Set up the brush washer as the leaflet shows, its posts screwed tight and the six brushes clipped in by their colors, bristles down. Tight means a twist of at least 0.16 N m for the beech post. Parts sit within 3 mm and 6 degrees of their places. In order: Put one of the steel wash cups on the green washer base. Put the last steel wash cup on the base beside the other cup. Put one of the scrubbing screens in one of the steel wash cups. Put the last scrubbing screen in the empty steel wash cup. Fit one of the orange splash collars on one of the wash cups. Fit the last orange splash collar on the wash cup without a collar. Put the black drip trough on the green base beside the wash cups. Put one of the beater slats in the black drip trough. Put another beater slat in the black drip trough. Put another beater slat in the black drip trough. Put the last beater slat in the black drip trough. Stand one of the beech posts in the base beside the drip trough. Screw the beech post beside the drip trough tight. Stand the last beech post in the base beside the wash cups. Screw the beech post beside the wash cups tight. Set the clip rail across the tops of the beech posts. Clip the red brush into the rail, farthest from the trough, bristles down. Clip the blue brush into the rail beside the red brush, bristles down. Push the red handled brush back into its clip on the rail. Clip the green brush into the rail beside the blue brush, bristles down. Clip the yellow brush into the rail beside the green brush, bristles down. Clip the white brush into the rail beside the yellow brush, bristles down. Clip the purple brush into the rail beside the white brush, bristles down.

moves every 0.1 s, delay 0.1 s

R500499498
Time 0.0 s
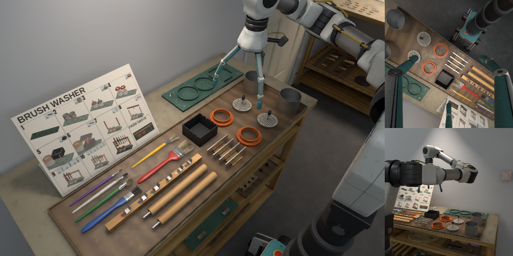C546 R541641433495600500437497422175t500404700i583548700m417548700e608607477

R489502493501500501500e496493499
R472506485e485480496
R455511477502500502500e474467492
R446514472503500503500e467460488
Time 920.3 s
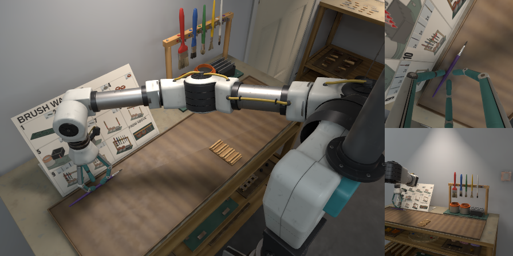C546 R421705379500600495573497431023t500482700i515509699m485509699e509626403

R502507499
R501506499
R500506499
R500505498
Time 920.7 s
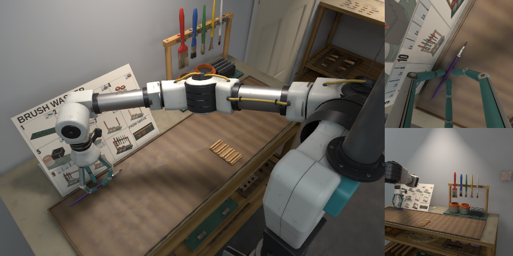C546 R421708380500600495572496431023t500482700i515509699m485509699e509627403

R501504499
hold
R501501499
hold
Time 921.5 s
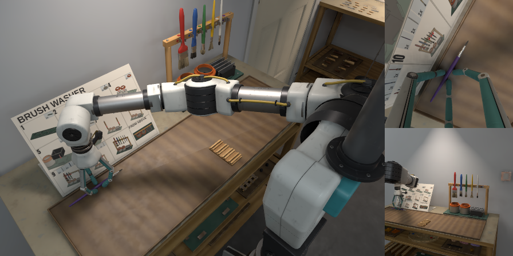C546 R421710379500600495572497431023t500482700i515509699m485509699e509628403

hold
R501500499
hold
R501501499
hold
R501499499
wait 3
Rt500499499
hold
Rt500502500i498499500m502499500
Rt500503500i496498499m504498499
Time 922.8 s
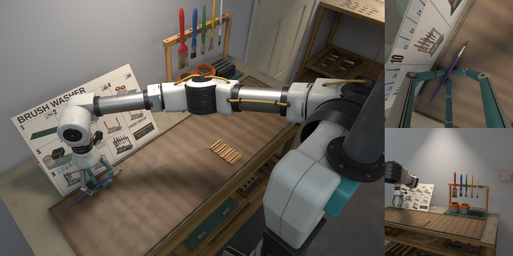C546 R422710379500600495572497431023t500481699i515509699m485509699e509628403

hold
R500499499t500503499i497498499m503498499
Rt500500501i501501501m498501501
Rt500499501i502501501m498501501
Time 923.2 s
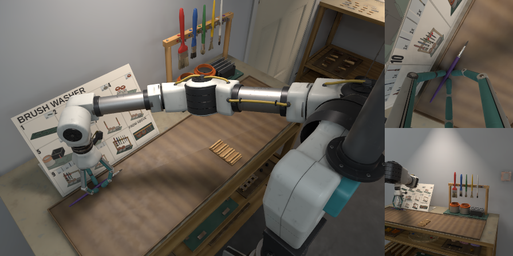C546 R422710379500600495572496431015t500485699i512507699m488507699e509628403

R500499500
Rt500504500i497498500m503498500
Rt500504499i496497499m504498499
Rm504498499
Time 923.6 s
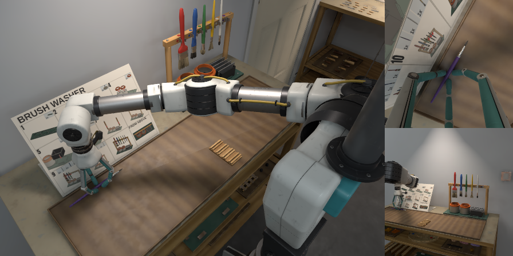C546 R421710380500600495572497431017t500485700i513508699m487508699e509628403

Rt500504499i496497499m504497499
Ri497498499m502497499
hold
Ri499498499
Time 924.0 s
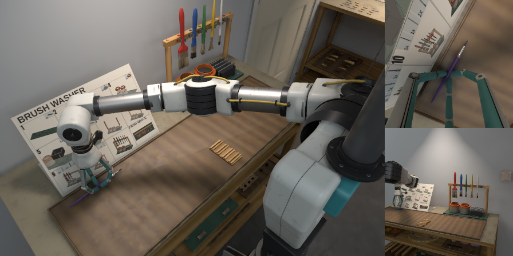C546 R421710380500600495572497431011t500487699i510506699m490506699e509628403

hold
hold
hold
hold
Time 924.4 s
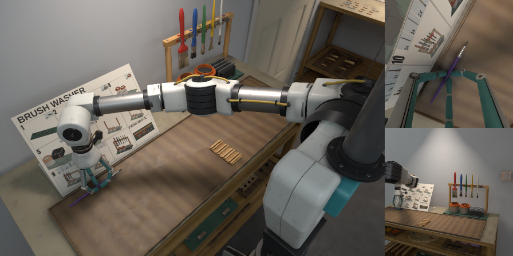C546 R421710380500600495572497431011t500487700i510507699m490506699e509628403

R501500499
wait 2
R501499499
R501497498t500503499i498498500
R501494498m501498500
R501491498i499498500
R502489498
R503489498
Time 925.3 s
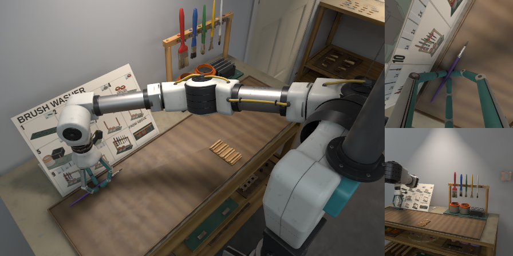C546 R422709379500600495572497431011t500487700i509507699m490506699e509628403

hold
Rt500502499
hold
hold
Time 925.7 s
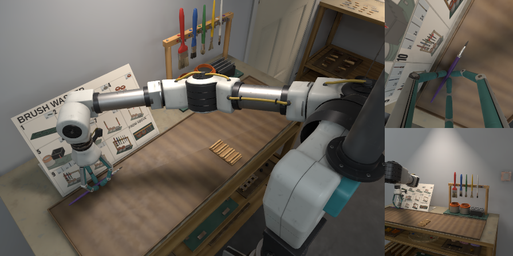C546 R422707379500600495572497431011t500487699i509507699m490506699e510627405

hold
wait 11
R501501499i499499499
R501504499
R501506499
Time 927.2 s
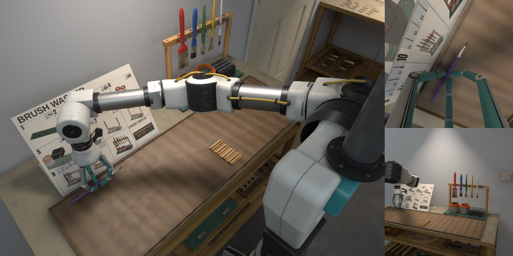C546 R422707379500600495572497431011t500486699i509507699m490506699e510627404

R500506499t500502500i500498500
R500505498
hold
R501502499
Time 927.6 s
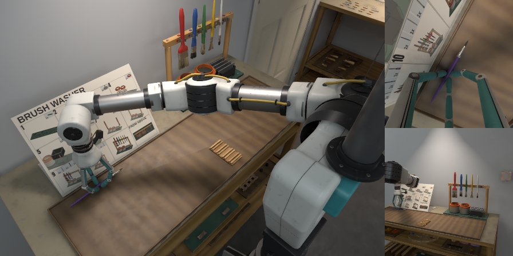C546 R422709379500600495572496431012t500486700i510506699m490506699e510628404

hold
Rt500503499m500499499
R501499499
hold
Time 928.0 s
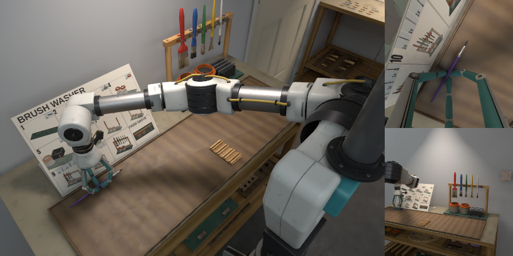C546 R422710379500600495572497431012t500486700i510506699m490506699e510628404

Rm501499500
R500500499
R500503499
R500506499
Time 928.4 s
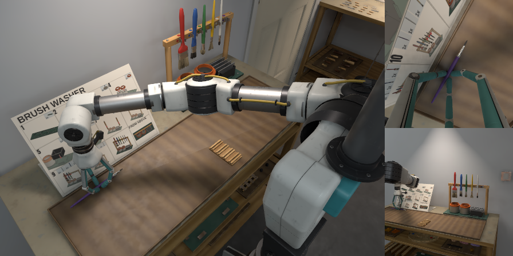C546 R422710379500600495572497431012t500486700i510506699m490507699e510628404

R501508499
R501509499
hold
R501508499
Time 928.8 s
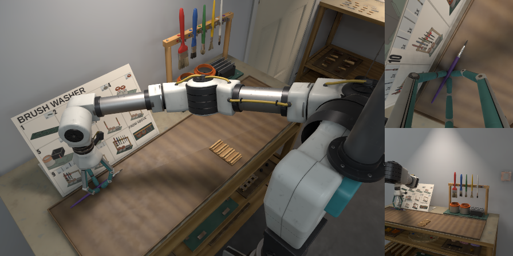C546 R422710379499600495572497431011t500487699i510506699m491507699e510629404

R501507499
hold
R501506499
hold
hold
R501507499
hold
R501506499
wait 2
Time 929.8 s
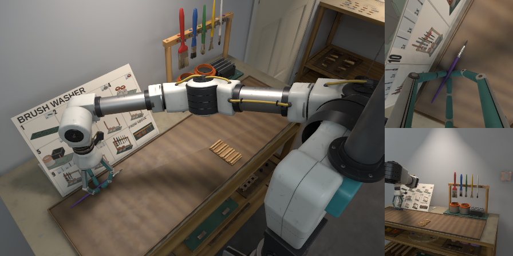C546 R422710379499600495572497431011t500487699i510506699m491507699e510629403

R501507499
hold
hold
R501506499
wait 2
R500500499
R501500498
R501498498
R503494498
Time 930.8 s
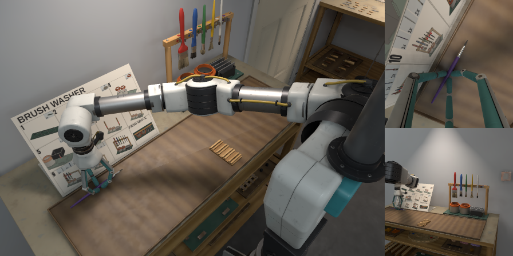C546 R422710379500600495572497431011t500487699i510506699m491507699e510629403

R505488501498501501500i499499499
R507482505495501502500
R513475511491502504500
R518470516487502505500
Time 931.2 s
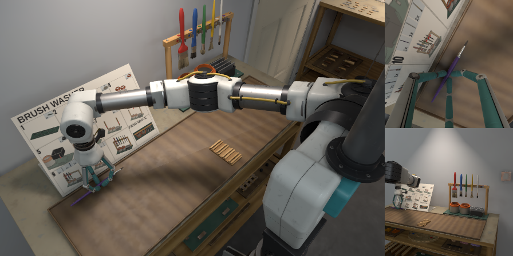C546 R423707380498600492572496431011t500487699i510507699m490507699e511628407

R525467523484502507500
R531466528482502508500
R535466533481502510500
R538466535481503511500
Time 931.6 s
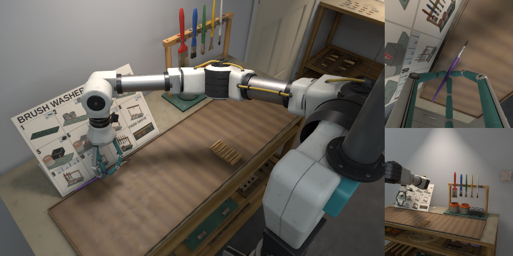C546 R430696386490597476571490430011t500487699i510507699m490507699e523630423

R539466538483504512500
R539468539484505513500
R539471540486505514500
R539474539487506515500
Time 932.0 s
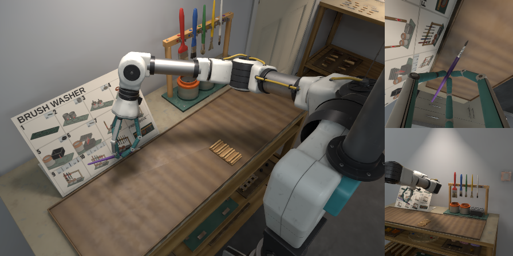C546 R442685398476588459569486429011t500487699i510507699m491507699e544635439

R538475539489506515500i500498500
R537476540490507516500
R538476542491508516500
R539477543492509517500
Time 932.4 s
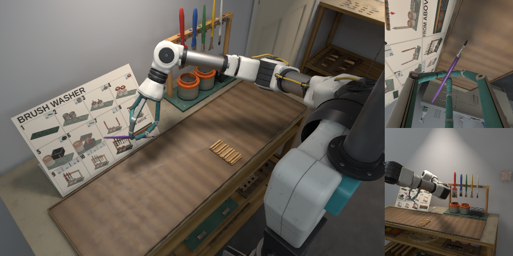C546 R453676411458577451566489426012t500487699i510507699m491507699e567641448

R540480543492509517500
R540484542493509517500
R540486543494509516500
R540485545495509516500e566512489
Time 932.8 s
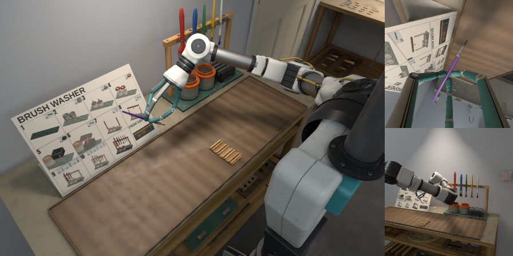C546 R464669425440563450560494420011t500487699i510506699m491507699e591645450

R540485546495510516500
R540485546496510516500
R540485546496510516500
R539485547497510515500
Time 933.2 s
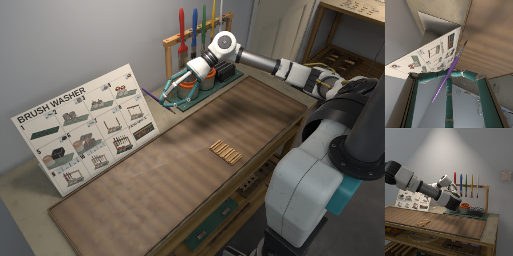C546 R476663441425548454552499415011t500487699i510506699m491507699e611648447

R538484547497510515500
R538483548498510514500
R538484549499510514500
R539485550499510513500
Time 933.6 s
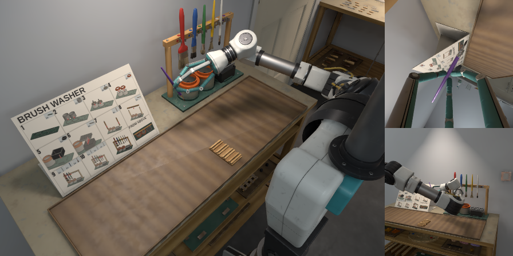C546 R488657458414534462542504409011t500487699i510506699m491507699e626649442

R538487550500511513500
R537488549500511512500
R536491549501512512500
R536492549501512512500
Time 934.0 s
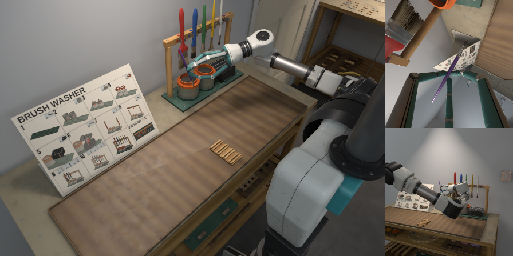C546 R500652475406521472530509405011t500487699i510506699m491507699e635650437

R535494550502513512500
R534496551502514512500
R532501552502515512500e494525484
R530507552501515512500
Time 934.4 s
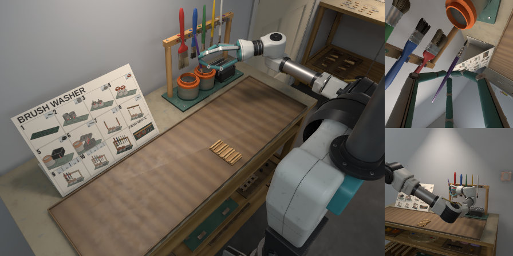C546 R511650493401509486515513402011t500487699i510506699m491507699e639654432

R525515549501515512500
R519521544500514511500
R510526534501511508500
R504528524501507506500
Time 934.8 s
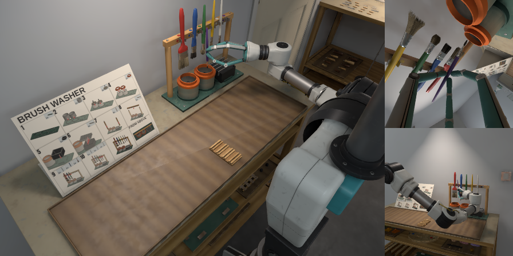C546 R519654510400496502498515401011t500487699i510506699m491507699e634663427

R500527514502504503500
R499525507502502502500
R499519501502501500500
R499512499502501500500
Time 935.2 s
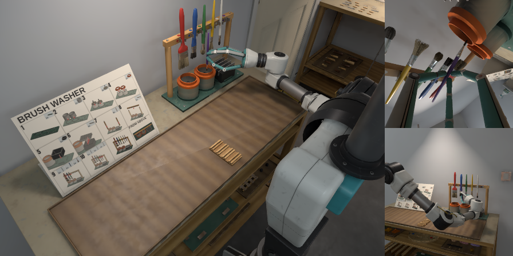C546 R519663515401492506493516402011t500487699i510506699m491507699e627668426

R500506498
hold
hold
hold
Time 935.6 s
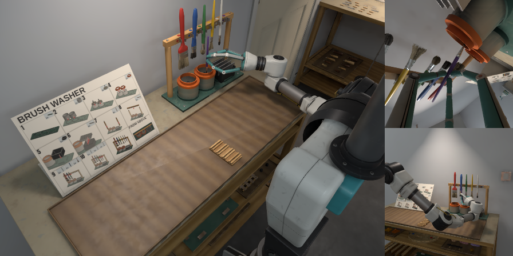C546 R519666515401492507492517402011t500487699i510506699m491507699e626670425

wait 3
R499498498
hold
hold
R499501497
R499504497
R499510498501499501500
R500514498
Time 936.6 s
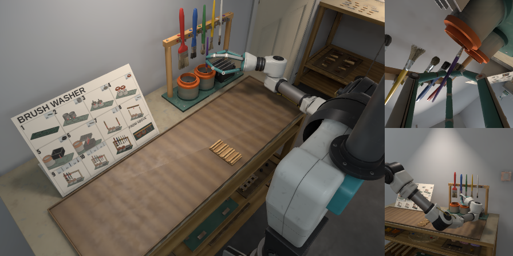C546 R519667515401492507492517402011t500487699i510506699m491507699e626670425

R500518498
R501521498
R501519498
R501517498500500501500
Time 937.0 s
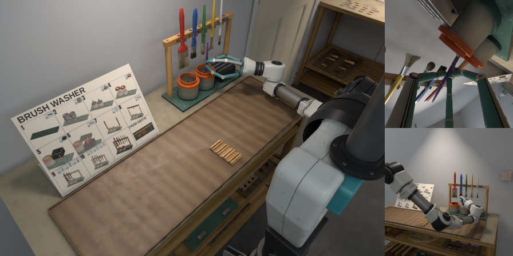C546 R519673515401491506493518402011t500487699i510506699m491507699e623672424

R500512498
R500508498
hold
R500501498501500500500i499499500
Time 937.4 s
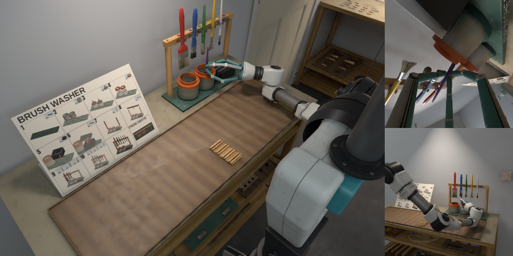C546 R519677515401490506493518402011t500487699i510506699m491507699e621673424

Rt500501500i500499500m500499500
R499498499t500499500i501500500m499500500
Rt500498500i502501500m499501500
Rt500498500i502501500m498501500
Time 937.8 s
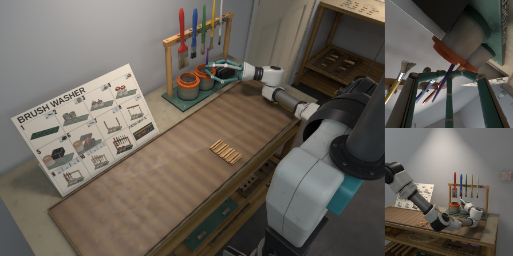C546 R519678515401490506493519402013t500486700i510507699m490507699e620673424

Rt500498500i502501500m497502500
Ri502501500m497501500
hold
Rt500498500i503501500m497501500
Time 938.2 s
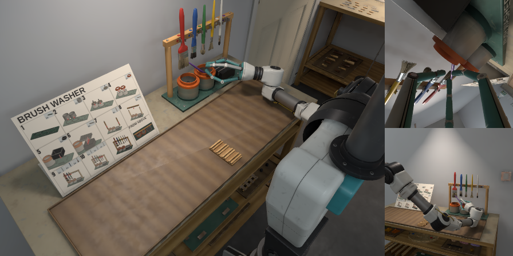C546 R519678515401490506493519402018t500484700i513508699m487509699e620673424

R500498498
R500497498t500498500i503501500m497501500
R500495498t500497500i503502501m497501501
R499493498t500498500
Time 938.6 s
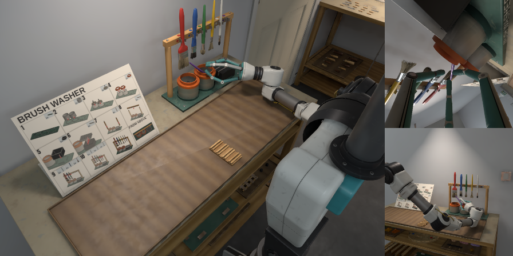C546 R519678515401490506493519402024t500481700i516509699m484510699e620673424

R498492498i501501500
R498492498m499500500
R499493498
R499494498
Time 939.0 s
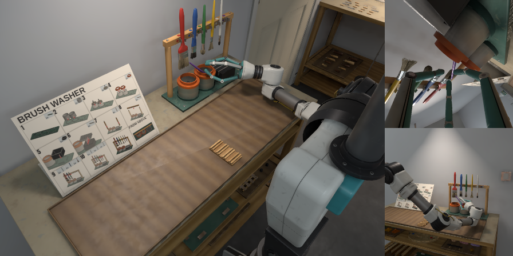C546 R518676515401490505493519402028t500480700i517510699m482510700e621673424

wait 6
R500498498
hold
hold
R501497498499500498500
R501496497498500496500
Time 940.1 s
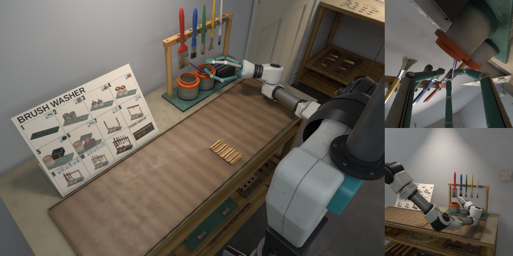C546 R518675515401490506493519402028t500480700i517510699m482510700e621673424

R502495496497499492500
R502494495496499489500
R502492495495499485500
R502491494493499482500
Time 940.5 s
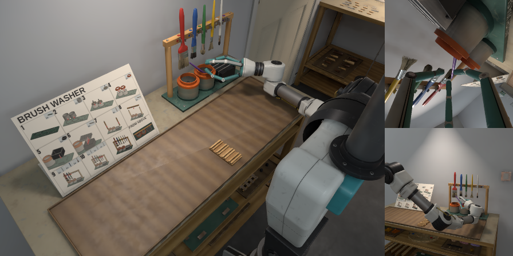C546 R518674514400497505494516402028t500480700i517510699m482510700e625670425

R501489493492499480500
R500490493492499479500
R500490493492500479500
R500490493492500479500
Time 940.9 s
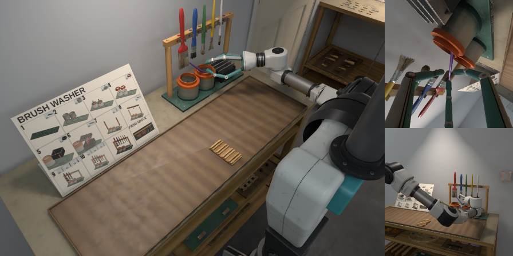C546 R518673513402518504498509400028t500480700i517510699m482510700e635659430

R499490492493501478500
R499490492493501478500
R498491492494501478500
R497491493494501478500
